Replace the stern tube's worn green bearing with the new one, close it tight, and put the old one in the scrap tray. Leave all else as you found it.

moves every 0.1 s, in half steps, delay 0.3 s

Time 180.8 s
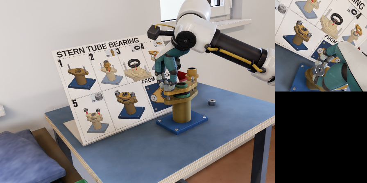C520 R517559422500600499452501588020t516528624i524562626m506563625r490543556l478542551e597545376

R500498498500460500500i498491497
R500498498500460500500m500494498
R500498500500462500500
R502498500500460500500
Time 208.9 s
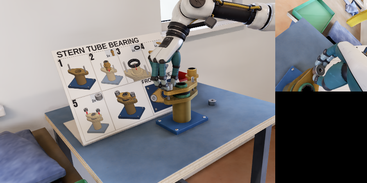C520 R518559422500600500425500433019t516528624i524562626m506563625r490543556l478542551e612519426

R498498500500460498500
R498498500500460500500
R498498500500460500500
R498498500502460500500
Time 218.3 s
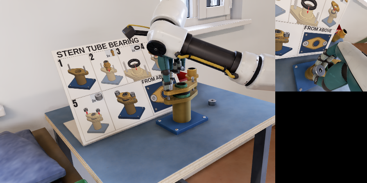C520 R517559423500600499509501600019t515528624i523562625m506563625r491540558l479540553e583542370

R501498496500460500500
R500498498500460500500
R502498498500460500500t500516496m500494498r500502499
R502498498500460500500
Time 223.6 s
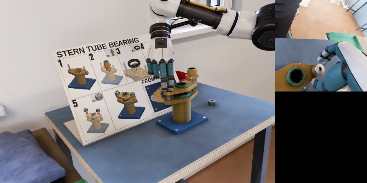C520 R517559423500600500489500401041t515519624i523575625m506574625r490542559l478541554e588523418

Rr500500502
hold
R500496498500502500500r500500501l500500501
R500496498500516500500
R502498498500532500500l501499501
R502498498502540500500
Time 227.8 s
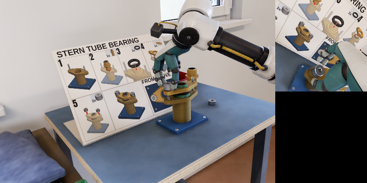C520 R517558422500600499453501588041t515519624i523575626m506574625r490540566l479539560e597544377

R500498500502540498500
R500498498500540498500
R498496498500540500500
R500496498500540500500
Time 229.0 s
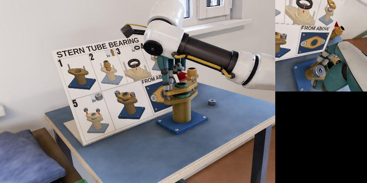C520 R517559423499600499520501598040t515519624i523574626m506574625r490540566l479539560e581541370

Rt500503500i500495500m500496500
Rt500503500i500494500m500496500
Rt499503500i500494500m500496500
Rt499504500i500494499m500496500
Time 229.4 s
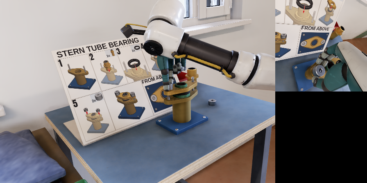C520 R517559423499600499520501598029t515524624i523567626m506568625r490540566l479539560e581541370

Rt500499500i500499499m500495500
Rt500504499i500497499m500499499
Rt501511497i499494498m500497498r500500498l500500498
Rt501513497i499493498m500496498r500500497
Rt501511497r500500497l501500497
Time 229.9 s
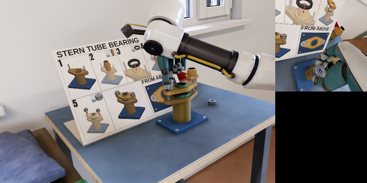C520 R517559423499600499520501598022t515526624i524562625m506564625r490540566l479539560e581541371

Rm499495498r500500497
Rt501511497i499493498r500500497l501501497
Rm500494498r500500497
Rt500512497r500500497l500500498
R502496498500498500500r500501497l500500498
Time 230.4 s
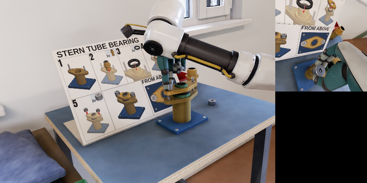C520 R517559423499600499520501598020t516528624i524561625m506564625r490540562l479539556e581541370

R502496498500484500500i498493498l500500498
R501496496500470500500t501513497i498492498r499501498l500501498
R501496496500462500500
R503496496500460500500t501514496m499493497r499501499l500501499
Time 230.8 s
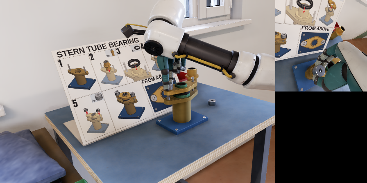C520 R517559423499600499518501598020t516528624i524561625m506564625r491541558l479540553e581541371

R502496498500458500500t500515496i499491497l500501499
R502496498502458500500r500502499
R502496498502460500500
R502496498500460500500
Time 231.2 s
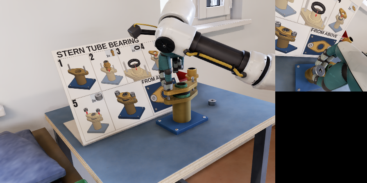C520 R517559423500600499491501600020t516528624i523562626m506563625r490542557l478541551e587543371

R502496498500460500500
R502496498500460500500
R502496498500460500500
R502496498500460500500
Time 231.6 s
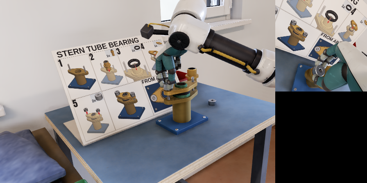C520 R517559423500600499463501593019t516528624i524561625m506563625r490543556l478541551e594544374

R502496498500458500500
R502496498500458500500
R502496498500460502500
R502496500500460502500
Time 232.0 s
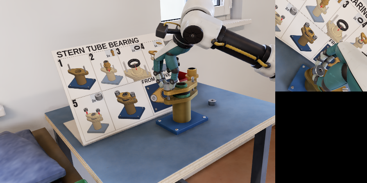C520 R517559422500600499437501578019t516528624i524561625m506563624r490543556l478541551e601544380

R502496500500460500500t498516496
R502496500500460500500
R502496500500460500500
R502496500500460500500
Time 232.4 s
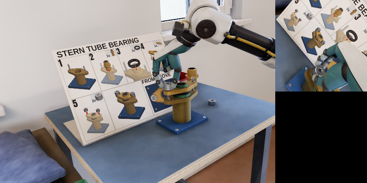C520 R517559422500600499417500556019t516528624i524561625m506563624r490543556l478541551e609542391

R502496500500460500500
R502496500500460500500
R500496500500460500500
R500498500500460500500
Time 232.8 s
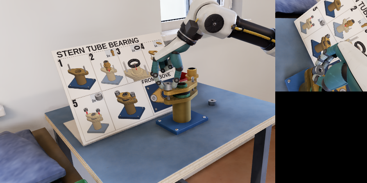C520 R517558422500600499405501530019t516528624i524562626m506563625r490543556l478541551e615536403

R500498500500460500500
R500496502500460500500
R500496502500460500500
R500498502500460500500
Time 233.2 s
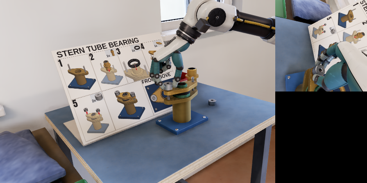C520 R518558422500600500400500501019t515528624i524562626m506563625r490543556l478541551e619528414

R500496502500460500500
R498496502500460500500
R498496502500458500500
R498496502500458500500
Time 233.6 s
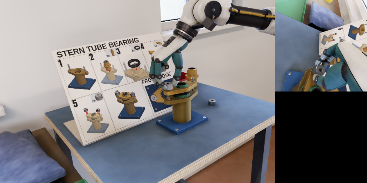C520 R518558422500600500404500472019t515528624i524562626m506564625r490543556l478541551e619521422

R498496502500460500500
R498496502500460500500
R498496502500460500500
R498496502500460498500
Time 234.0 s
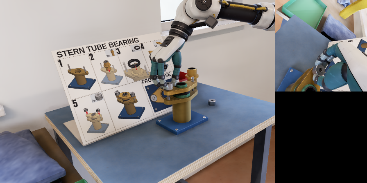C520 R518558422500600500414500448019t515528624i524562626m506564625r490543556l478541551e615518426

R498496502500460498500
R498496502500458500500
R498496502500458500500
R496496499500460500500i498489497m501493498
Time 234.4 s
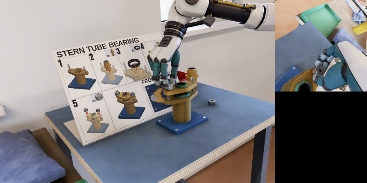C520 R518558422501600500435501424019t515528624i524562626m506564625r490543556l478541551e609519425

R496496499500460500500
R498496500500460500500
R498496500502460498500
R496496499502462498500
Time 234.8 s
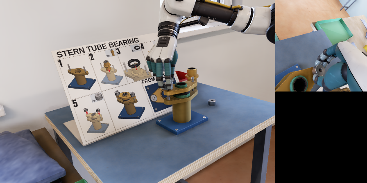C520 R518558422500600500460500408019t515528624i524562626m506564625r490543556l478541551e600521423

R496496499500476500500
hold
R498496500
hold
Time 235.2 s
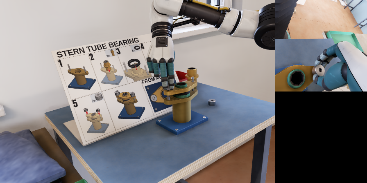C520 R518558422500600500487500401019t515528624i525561626m507564625r490543556l478541551e590523419

Rt500512496i498492497m500495498
Rt500504499i499497499m500498499
Rt500499500i500501500m500501500
Rt500497500i500503500m500503500
Rt499495500i500505500m500505500
Rt499490500i500514499m500510500r500498503l500500503
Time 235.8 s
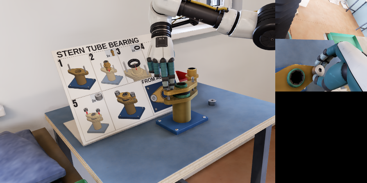C520 R518558422500600500488500401021t516527624i525562626m507564625r490543556l478541551e589523418

Rt500494500i499512499m499507500r500497504l500499503
Ri499506500r500498507l501498506
Ri499499500l500499503
Rt500501500r500499503l500500503
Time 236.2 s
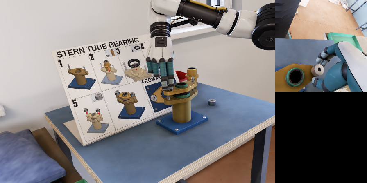C520 R517558423500600500488500401038t515520624i525573626m507572625r490542558l478541552e589523418

Rr500500502l500500502
Rr500500502
Rr500500502l501500501
Rl501500501
hold
R500496498500502500500
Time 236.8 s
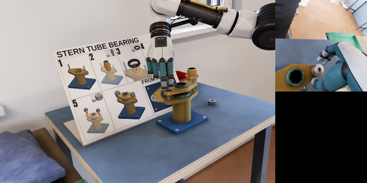C520 R517558423500600500488500401040t515519624i524574625m506574625r490540565l478540558e589523418

R500496498500516500500
R502498498502530500500
R502498498500538500500
R503496496500540500500
R502496498500542500500
R502498498500542500500
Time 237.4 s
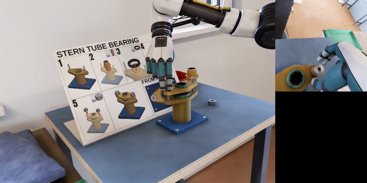C520 R517558423501600501477501403040t515519624i524574625m506574625r490540566l479540559e592522420

R500498498500540500500
R500498498500540500500
R500496498500540502500
R501496496500540502500
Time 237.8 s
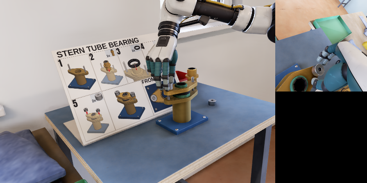C520 R518558423501600500450501414040t515519624i524574625m506574625r490540566l479540559e602521424

R501496496500540500500
R498498498500540500500
R498498498502540500500
R501498496502540500500
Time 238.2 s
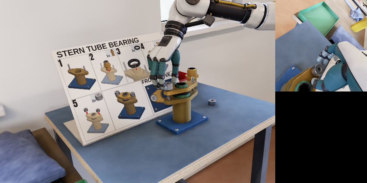C520 R518558423501600500430500429040t515519624i524574625m506574625r490540566l479540559e611518426

R501498496500540500500
R499498496500540500500
R498498498500540500500
R498498498500540500500
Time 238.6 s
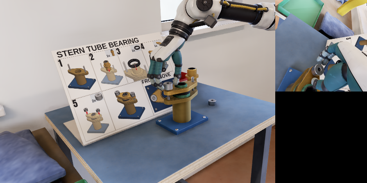C520 R518558423501600500410501456040t515519624i524574625m506574625r490540566l479540559e617518426

R498498498500540500500
R499498496502540500500
R500500498502540500500
R500500498500540500500
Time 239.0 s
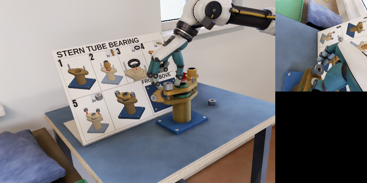C520 R518558423501600499402501480040t515519624i524574625m506574625r490540566l479540559e619522421

R498498498500540498500
R498498498502540498500
R498498498502538500500
R498498498500538500500
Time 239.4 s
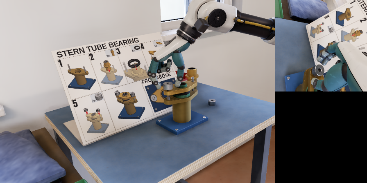C520 R518558423500600499400500509040t515519624i524574625m506574625r490540566l479540559e619530413

R500498498500540498500
R500498498500540498500
R498498498502540500500
R498496498502540500500
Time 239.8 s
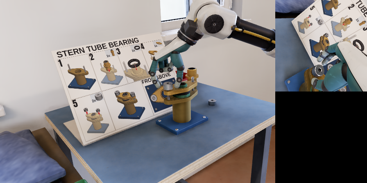C520 R518558422500600499409500541040t515519624i523574625m506574625r490540566l479540559e614537401

R498496498500540498500
R498498498500540498500
R498498498502540500500
R500498498502540500500
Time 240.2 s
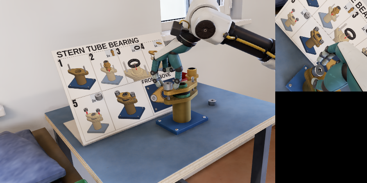C520 R518558423499600499425500566040t515519624i523574625m506574625r490540566l479540559e607543388

R500498498500540498500
R498498498500540498500
R498498498500540500500
R500496498500540500500
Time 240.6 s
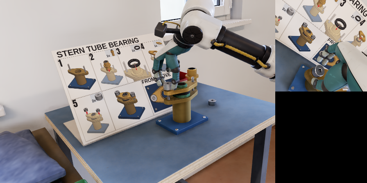C520 R517558423499600499447500585040t515519624i523574625m506574625r490540566l479540559e599544379

R502496498500540500500
R500496498500540498500
R500498498500540498500
R500498498500540500500
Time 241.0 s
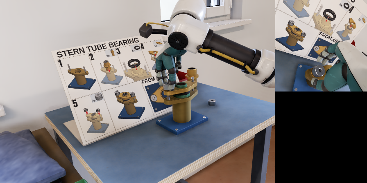C520 R517558422499600499474501596040t515519624i523574625m506574625r490540566l479540559e592544373

R500498498500540500500
R501496496500536498500
R500496498502522498500
R500496498500510500500
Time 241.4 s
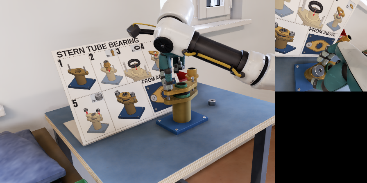C520 R518558423500600499499501600040t515519624i523574625m506574625r490540566l479540559e585543371

R500498498500502500500
hold
Rt500505500i500495500m500495500
hold
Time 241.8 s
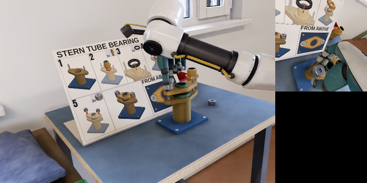C520 R517558422500600499521501598040t515519624i523574625m506574625r490540566l479540559e581541370

Rt500504500i500495500m500495500
Rt500504500i500495500m500495500
Rt500504500i500495500m500495500
Rt499504500i500495500m500495500
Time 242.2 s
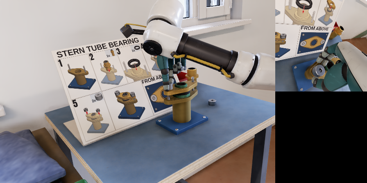C520 R517558423500600499521501598032t515523624i523571625m506570625r490540566l479540559e581541370

Rt499504500i500495500m500495500
Rt500499500i500495500m500500499
Rt500504499i500498499m500497499
Rt501512497i499496498m500494498r500501498l500500499
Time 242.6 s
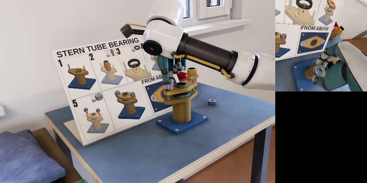C520 R517558422500600499520501598023t515527624i524565625m506565626r490540566l479540559e581541370

Rt501514496i499496498r500500497l500500497
Ri499495499m500494498r500500497
Rm500493497r500500497l501500498
Rt500512497i499494498r500500497l501501498
Ri499494498r500500497l501501498
R502496498500498500500
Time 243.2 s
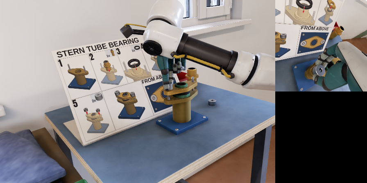C520 R517558422500600499520501598020t516528624i524563625m506564626r490540564l479540557e581541370

R500496498500484500500r500501497l500500498
R501494496500468500500
R503494496500460502500r500501498l500500498
R502496498500460502500
R500494498500460500500t500514496i499494498m499492497r499501499l500501499
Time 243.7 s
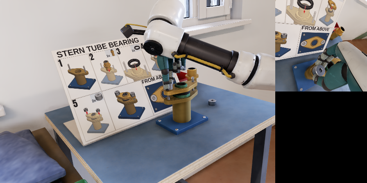C520 R517558423500600499516501599020t515528624i524562625m507564625r490540559l479541554e582542370

R500494498500460500500t500516496i499493498
R502496498502460500500t500517495i499492498m500491497r500501499l500501499
R502496498502460502500r500501499
R502496498500458500500r500501499
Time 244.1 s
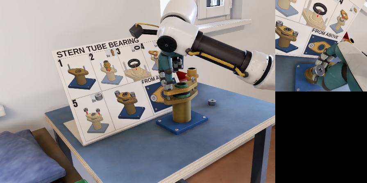C520 R517558422500600499487501599020t516528624i524563625m506564625r490541557l479541552e588543371

R500496498500460500500
R500494498500460500500
R500494498500460500500
R500496498500458500500
